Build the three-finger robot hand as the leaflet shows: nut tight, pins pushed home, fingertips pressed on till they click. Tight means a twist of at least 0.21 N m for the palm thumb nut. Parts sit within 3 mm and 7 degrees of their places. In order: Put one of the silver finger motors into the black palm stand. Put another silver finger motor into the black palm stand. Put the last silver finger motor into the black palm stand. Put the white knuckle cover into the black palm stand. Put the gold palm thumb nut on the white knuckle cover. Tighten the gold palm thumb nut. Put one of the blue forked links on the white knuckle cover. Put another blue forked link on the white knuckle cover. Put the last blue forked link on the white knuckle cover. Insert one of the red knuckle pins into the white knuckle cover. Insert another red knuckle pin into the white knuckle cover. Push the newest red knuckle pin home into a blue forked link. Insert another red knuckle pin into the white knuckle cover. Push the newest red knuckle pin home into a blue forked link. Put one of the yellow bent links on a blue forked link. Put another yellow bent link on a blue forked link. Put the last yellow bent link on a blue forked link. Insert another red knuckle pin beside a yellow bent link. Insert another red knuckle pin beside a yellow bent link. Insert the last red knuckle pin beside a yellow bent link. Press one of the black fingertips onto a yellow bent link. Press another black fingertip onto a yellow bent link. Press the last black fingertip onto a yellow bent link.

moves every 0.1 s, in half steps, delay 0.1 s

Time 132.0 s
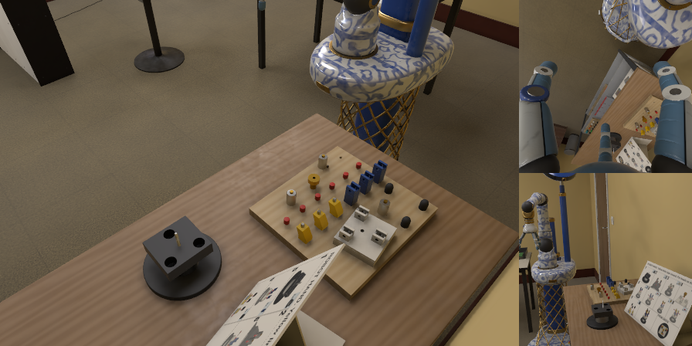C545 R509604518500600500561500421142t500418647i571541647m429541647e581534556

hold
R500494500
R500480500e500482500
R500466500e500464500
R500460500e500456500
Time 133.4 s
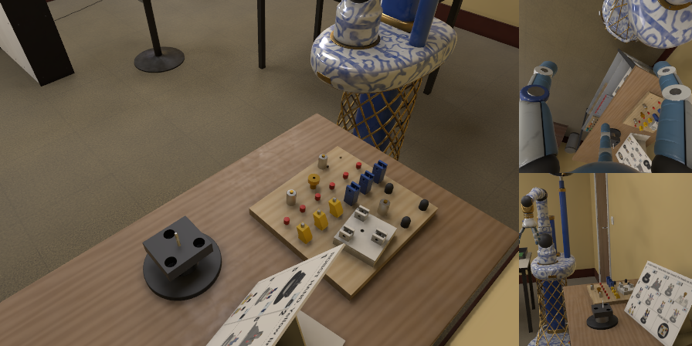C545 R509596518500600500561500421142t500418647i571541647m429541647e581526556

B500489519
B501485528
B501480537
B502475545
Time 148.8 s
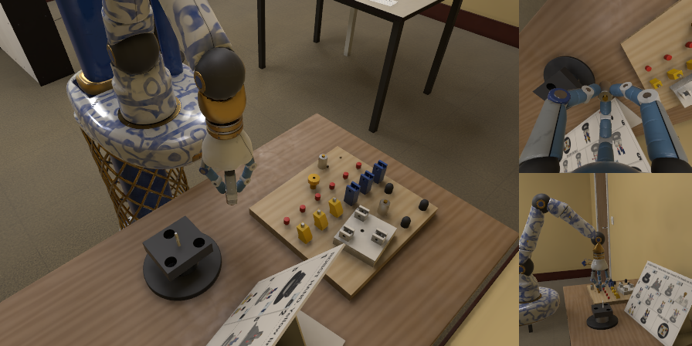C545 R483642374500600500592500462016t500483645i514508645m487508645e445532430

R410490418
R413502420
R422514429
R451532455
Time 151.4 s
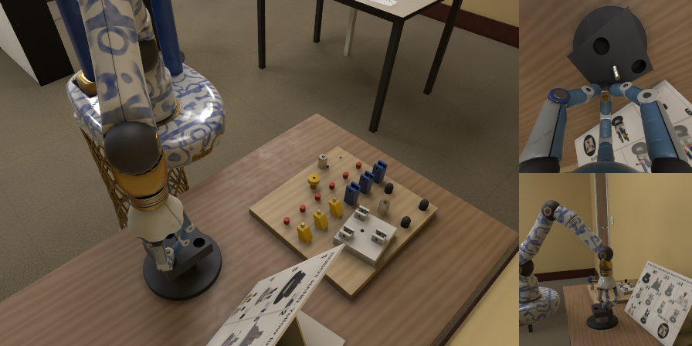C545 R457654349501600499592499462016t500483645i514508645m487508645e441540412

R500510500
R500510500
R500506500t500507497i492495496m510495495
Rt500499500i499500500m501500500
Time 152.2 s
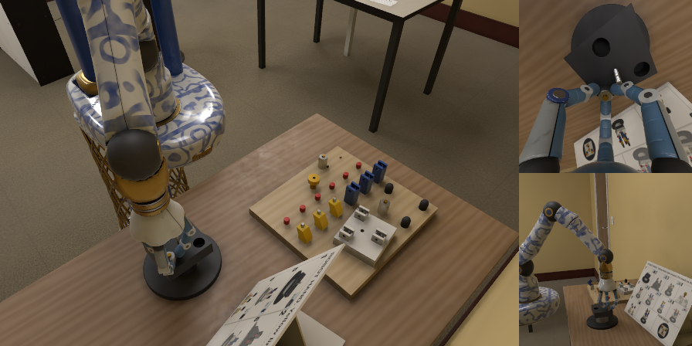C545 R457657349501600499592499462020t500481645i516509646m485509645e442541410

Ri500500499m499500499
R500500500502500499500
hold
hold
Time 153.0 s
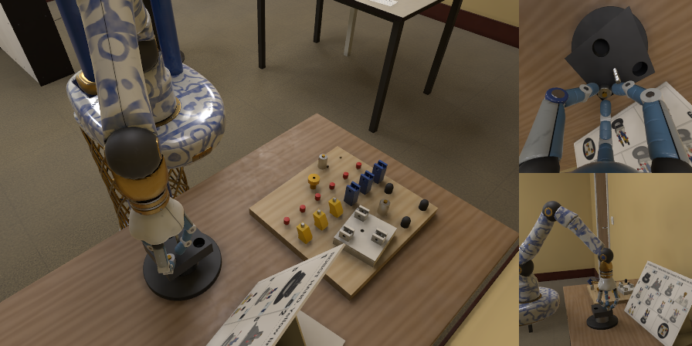C545 R457655350501600500592499462025t500479645i518510645m482510645e441540411

R536438536500508500500t500498501
R563438560500512500500
R583448577500514500500t500499500
R591462584501516502500m499500500
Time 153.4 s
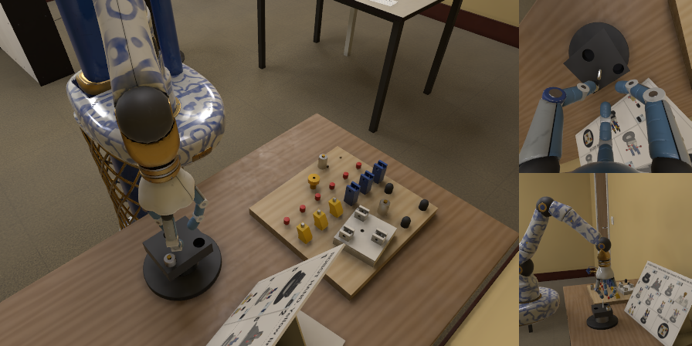C545 R465642357501600499590498457034t500475647i521513646m479512646e442534422

R596476589503518501500
R597484592502520499500
R599490591502520499500
R599496591502518499500
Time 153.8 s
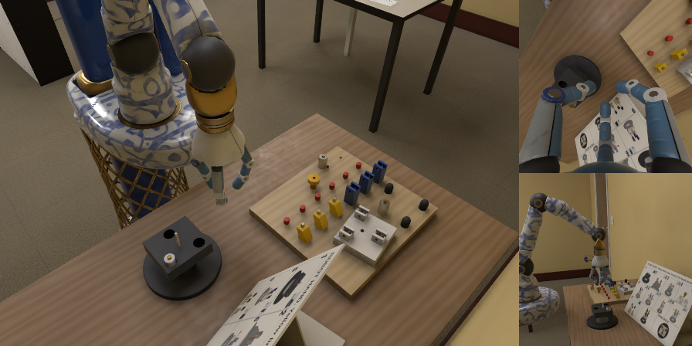C545 R485636376501600499584499445034t500475646i522513646m478512646e444531433

R599504591502518499500
R597508592502518499500
R596514590502518499500
R597520588502518499500
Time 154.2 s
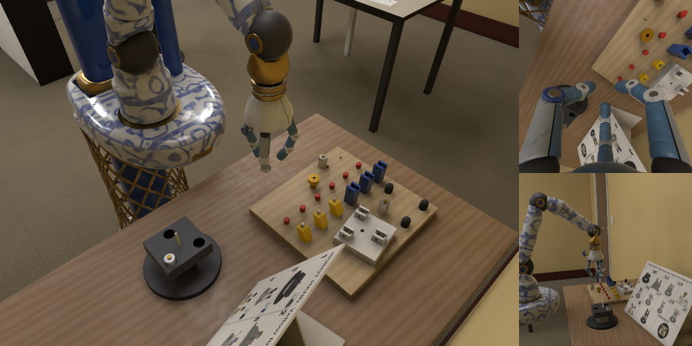C545 R506636396500600499575499434035t500475646i522513646m478512646e450531438

R596528589502516499500
R592538586502516499500
R586554578501516497500
R574566568501514497500
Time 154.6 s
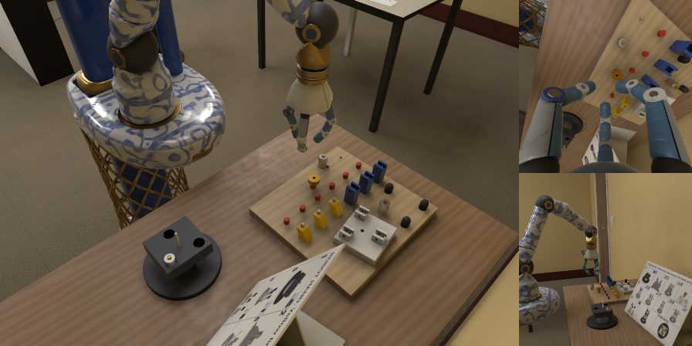C545 R526642415499600500566500425035t500475646i522513646m478512646e463535439

R547568546
R521562521499504498500
R506544504
R502524499
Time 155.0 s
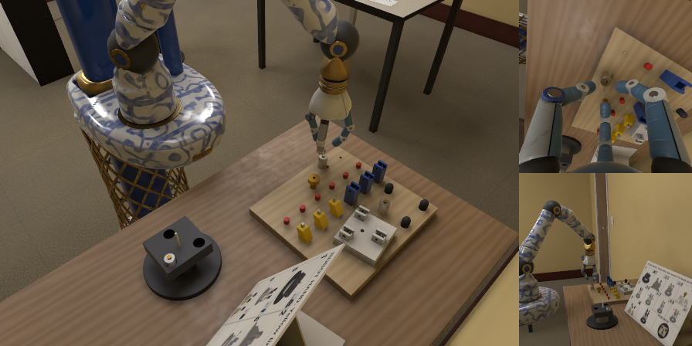C545 R537656426499600500561500421035t500475646i522513646m478512646e476542440

R499510498
hold
hold
hold
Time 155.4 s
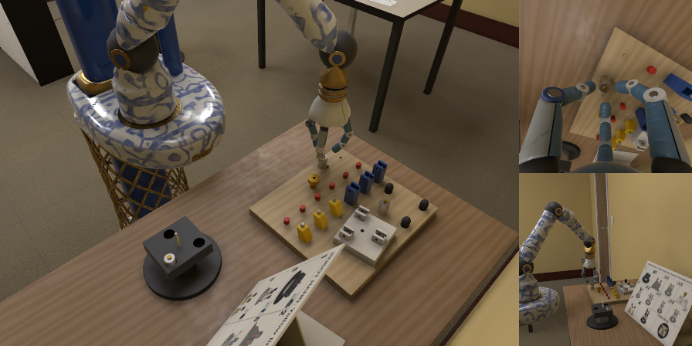C545 R537660426500600500561500420035t500475646i522513646m478512646e477544440

R500500500
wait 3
R500504500
R500510500
R500520500
R500528500
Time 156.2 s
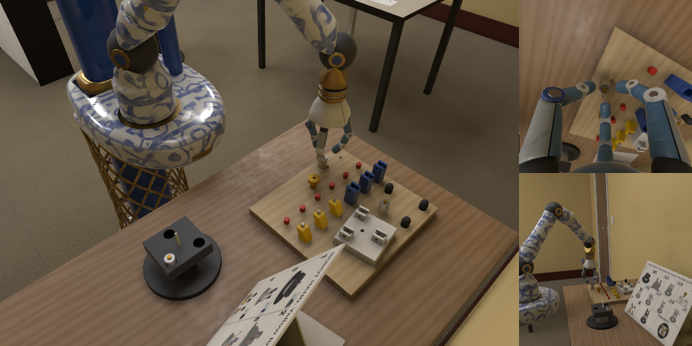C545 R537661426500600500561500421035t500475646i522513646m478512646e478544440

R500524500
R499516498
hold
hold
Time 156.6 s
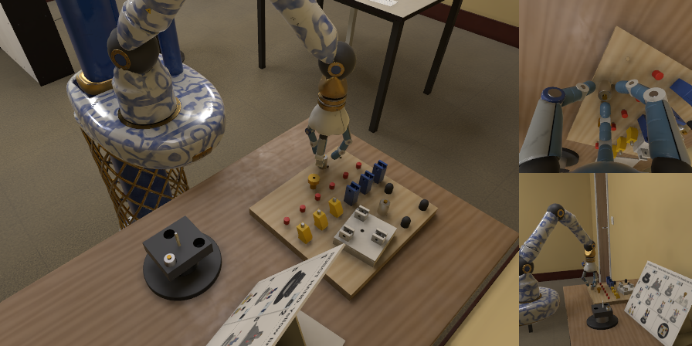C545 R537666426500600500561500421035t500475646i522513646m478512646e480546439

hold
Rt500505500i496497500m504498500
Rt500510500i491494500m509495500
Rt500502500i497498499m503499499
Rt500507497i490494495m510494495
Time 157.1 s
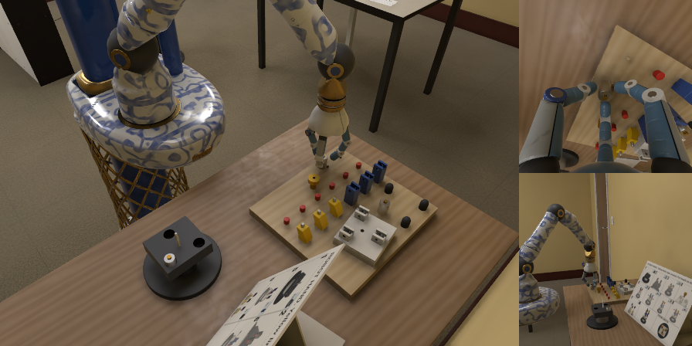C545 R537666426500600500561500421027t500479646i519511647m481511647e480546439

Rt500503500i497499500m500500501
Rm498501501
Rt500502499i497498499m503498499
Rt500508495i489493493m514492492
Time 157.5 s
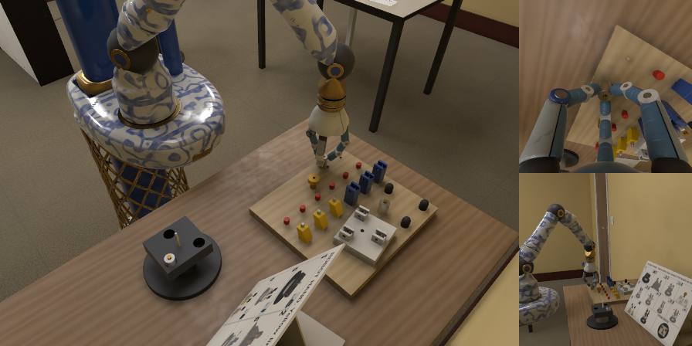C545 R537666426500600500561500421020t500482646i514509646m483510646e480546439

R500502500t500509494i487492491
Ri488493493m512494494
R500496500
R500490500m512494494
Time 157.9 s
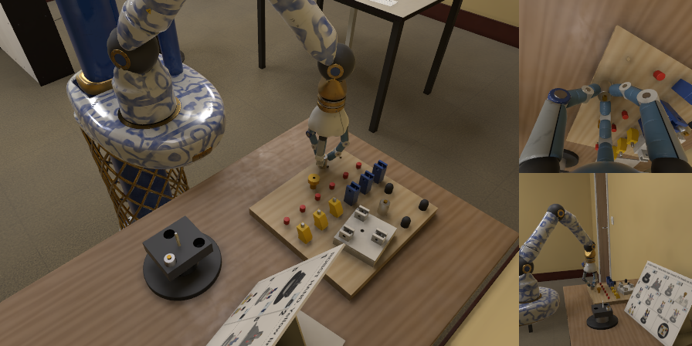C545 R537666426500600500561500421017t500483645i513507645m485508645e480546439

R500482500t500509496i488493493m512493494
R500472500
R500472500
R498478501
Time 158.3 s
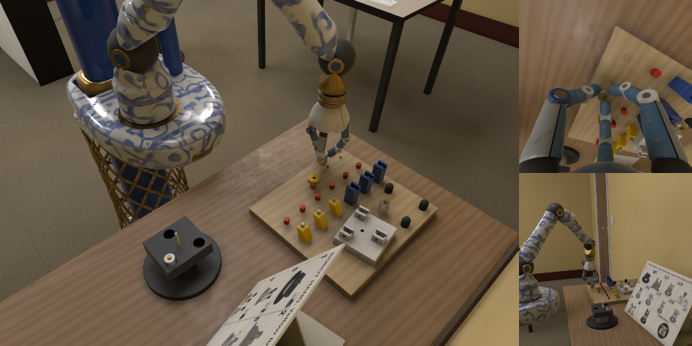C545 R537663426500600500561500421017t500483645i513507645m485508645e478545439

R500488500i488493492
Rt500510495i487492492m513493493
R500498500
hold
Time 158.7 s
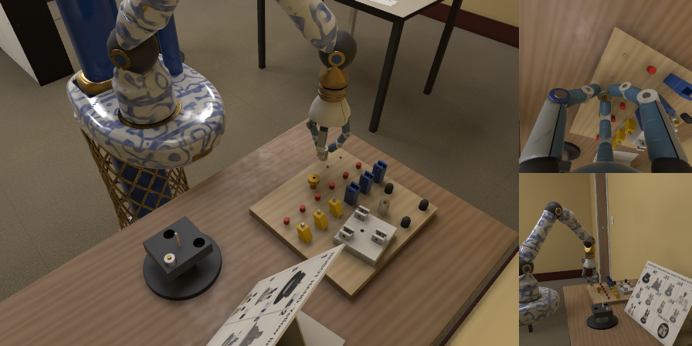C545 R537660426500600500561500421017t500483645i513507644m485508645e477544440

hold
R500494500
R499486498
R491474491
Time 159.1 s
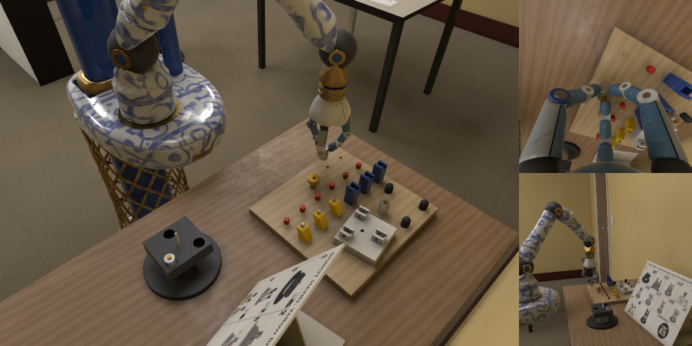C545 R537659426500600500561500421017t500483645i513507644m485508645e477543440

R479462479
R454458458
R434458439501500502500
R420464426499500503500t500511495i486491491m514493493
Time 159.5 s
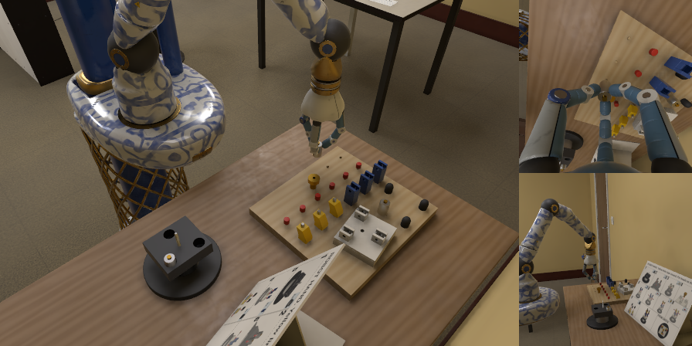C545 R530651419500600499561499421017t500483645i513507644m485508645e470539439

R414470418t500513493i484490489m516491491
R412474417499500503500
R412478417i483490489
R411482415497500504500
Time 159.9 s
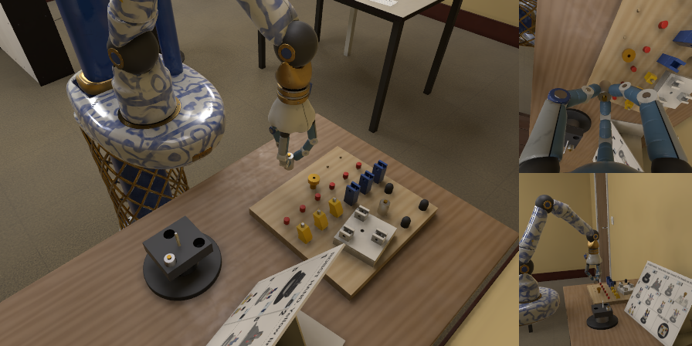C545 R512645402500600499561499421016t500483645i513507644m485508645e458534437

R411484415
R409486416
R409490416499500503500
R411494415497500504500
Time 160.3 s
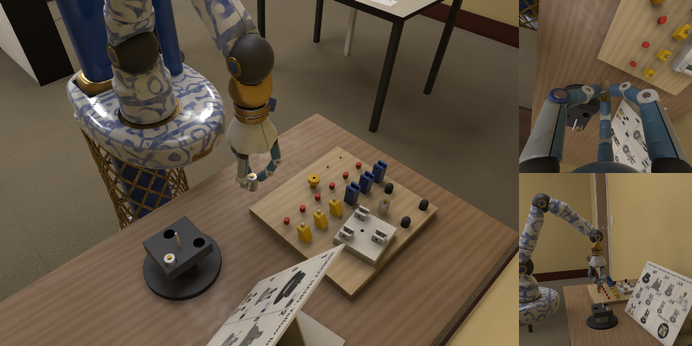C545 R493642383499600498561499421016t500483645i513507644m485508645e450532434

R411500415
R414508418
R424516428499500503500
R451530455
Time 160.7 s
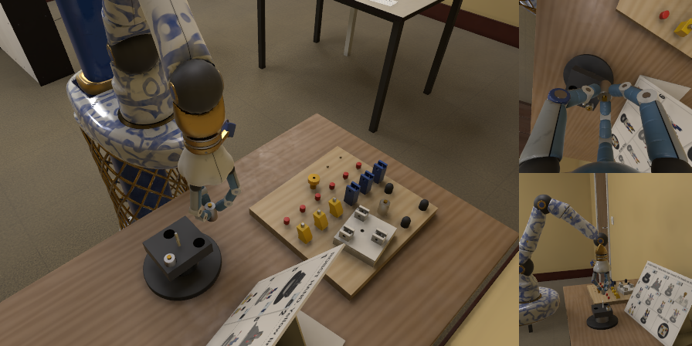C545 R474642365498600498561499421016t500483645i513507644m485508645e446533427

R479540479
R495534494
R499520498
Rt500511495i486492491m512492494
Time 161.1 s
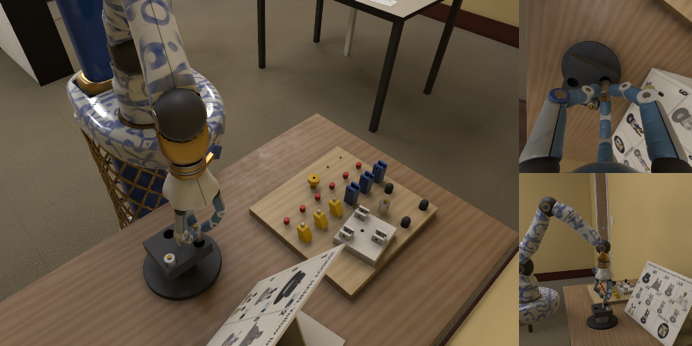C545 R469650360497600497561500421016t500483645i513507644m485508645e447536421

R501500502498500501500t500508497i489493494m509494496
hold
hold
hold
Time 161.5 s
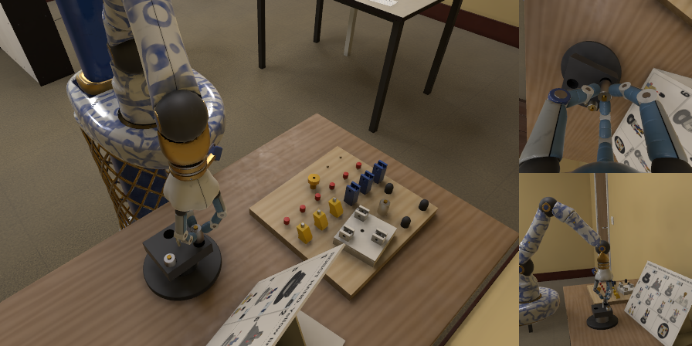C545 R469650360496600497561500421017t500483645i513507644m485508646e447536421

R500502500
R500504500
R502508499498500501500
R502508499
R501508502
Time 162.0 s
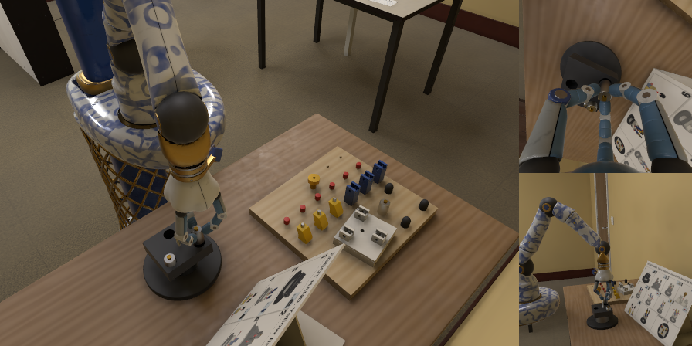C545 R470651360496600496561499421017t500483645i513507644m485508646e447536420

R500508500
R500510500
R500510500
R500510500
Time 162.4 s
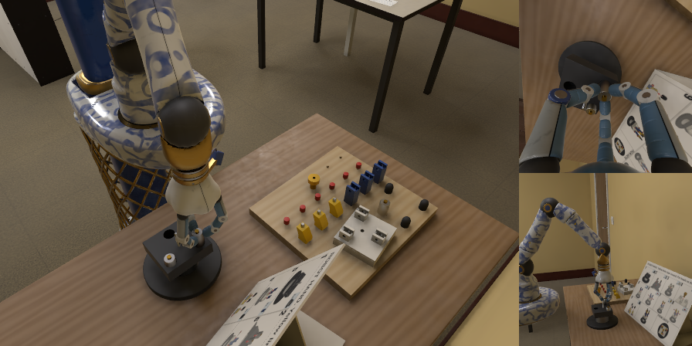C545 R470653360496600496561499421017t500483645i513507644m484508646e448537419

R500510500
R500510500
R501508502
R501506502t500505498i494496497m505497498
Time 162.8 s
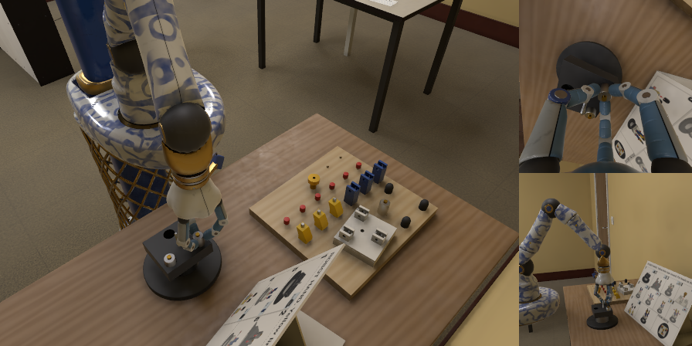C545 R470656360496600496561499421017t500483645i513507644m484508646e449538418

Rt500501500i500500501m501500500
Rt500499500i501500500m499501500
Rt500498500i501501500m499501500
Rt500498499i502501499m498501499
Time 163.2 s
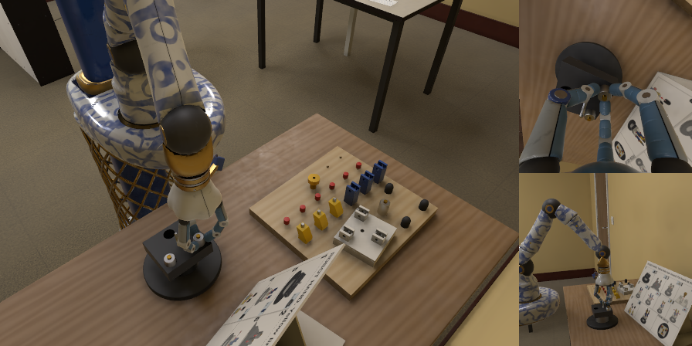C545 R470656360496600496561499421019t500482646i514507646m483509646e449538418

Rt500498499
Rt500499500i502501500
Rt500499501i503502501m499501501
Rt500498501i503502501m499501501
Rt500498501i503503501m498501501
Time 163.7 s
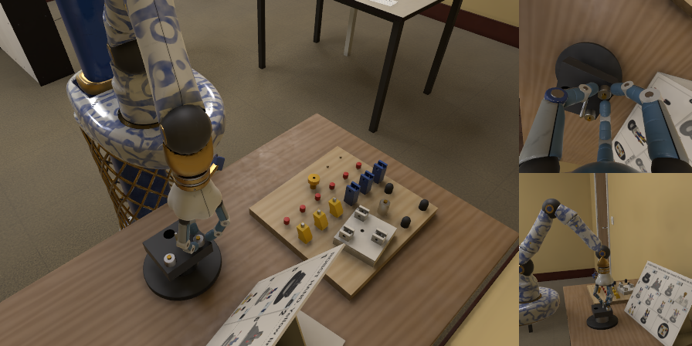C545 R470656360496600496561499421025t500479646i517509645m481510646e449538418

Ri503502501
hold
Rt500499500
R500496500m500501500
R500490500
R503478501t500498500i502502500m498502500
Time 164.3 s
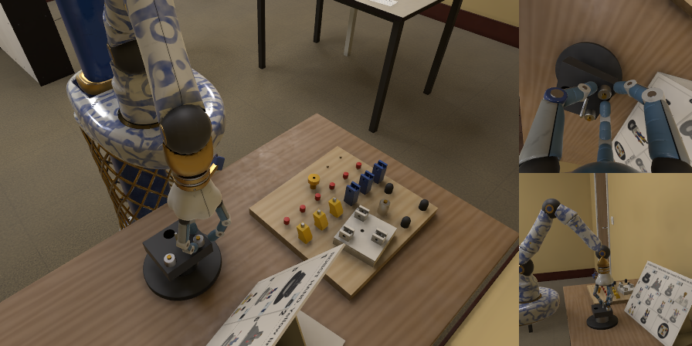C545 R470656360496600496561499421030t500477646i520511646m480511646e449538418

R513464503t500498500m498501500
R539460512500498500500
R578468522500494500500
R608478529502492499500
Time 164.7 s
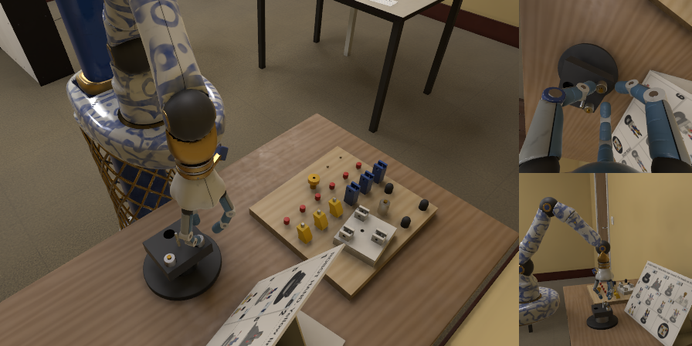C545 R474650361496600496562499421034t500475646i521513646m478513646e448536422

R620488534504490498500
R622494535504490498500
R622500535501490497500
R624502534501490497500
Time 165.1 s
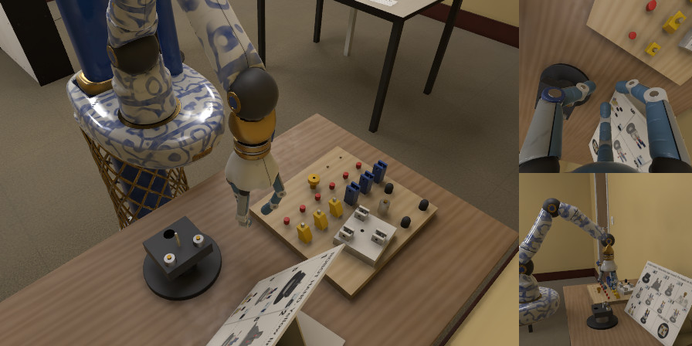C545 R498646369497600497567500426034t500475646i522513646m478513646e457538423

R624504534501490497500
R622506535501490497500
R622510535503490496500
R622512535503490496500
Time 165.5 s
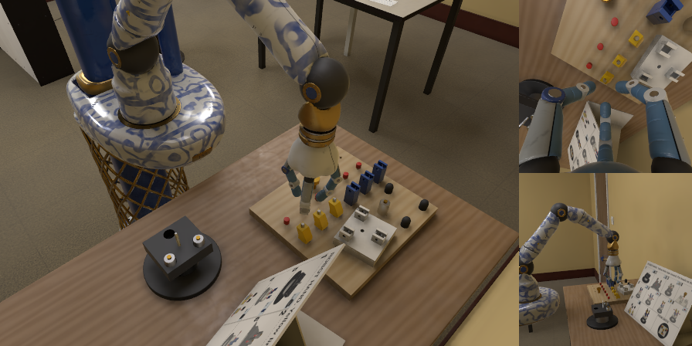C545 R525647377497600498572500431034t500475646i522513646m478513646e470546422

R624516534501490497500
R620520534501492497500
R614526532501492497500
R593532525500492496500
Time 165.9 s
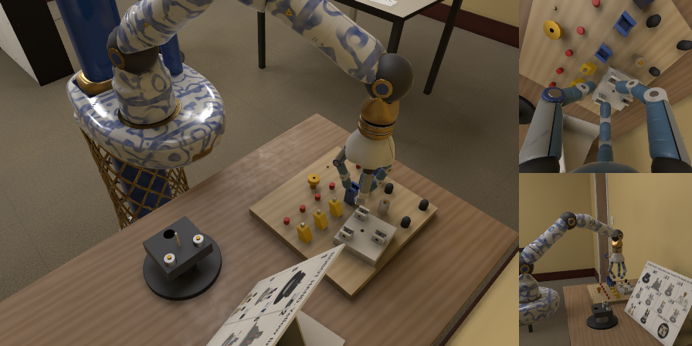C545 R552650385498600500577501436034t500475646i522513646m478513646e486560422

R562540516500494496500
R530536507
R512524501
R502512499
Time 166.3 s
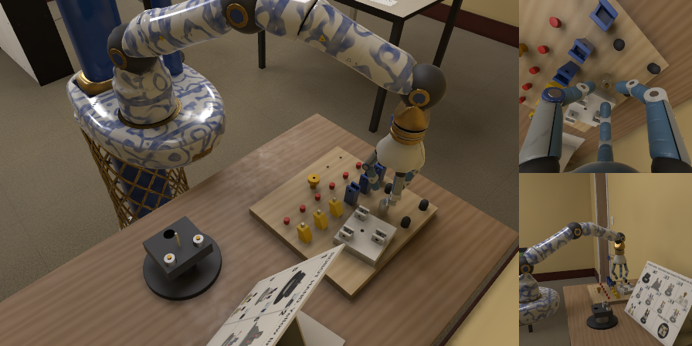C545 R566658389499600500579501439035t500475646i522513646m478513646e495573422

hold
hold
R500500500
hold
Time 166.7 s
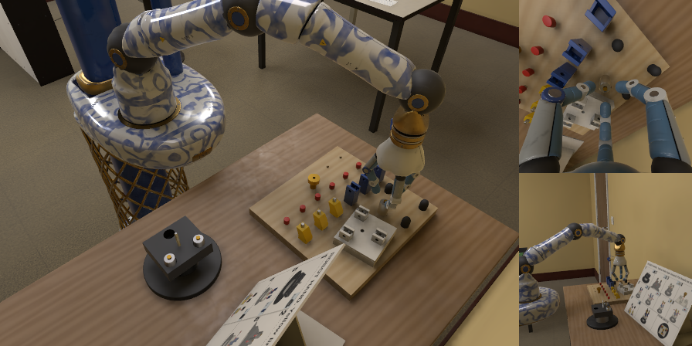C545 R566660389500600500579500439035t500475646i522513646m478513646e495574422

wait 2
R500504500
R500512500
R500522500
R500528500
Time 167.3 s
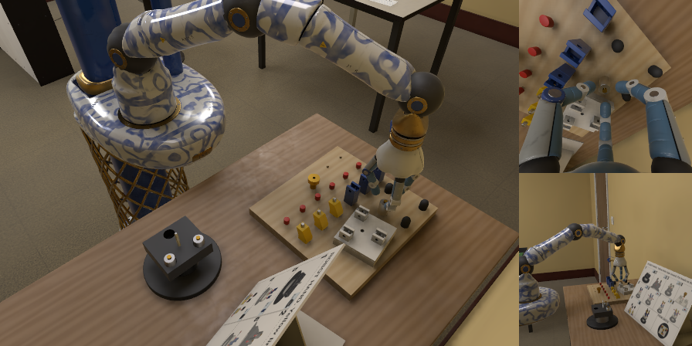C545 R566662389500600500579500439035t500475646i522513646m478513646e496574422

R500524500
R500516500
hold
hold
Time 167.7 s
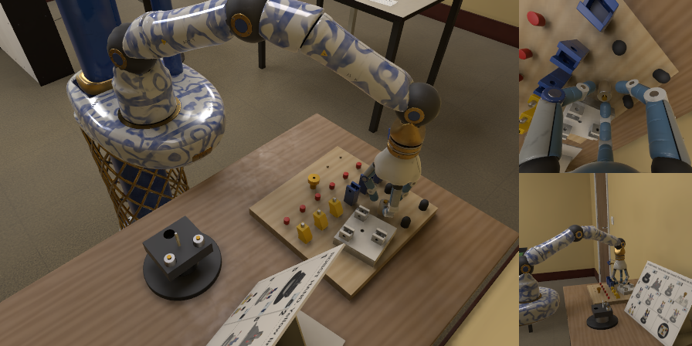C545 R566666389500600500579500439035t500475646i522513646m478513646e496576421

Rt500502500i499499500m502499500
Rt500508500i494496500m507496500
Rt500511500i491494500m510494500
Rt500502499i498498499m503498499
Rt500507497i491495496m510494495
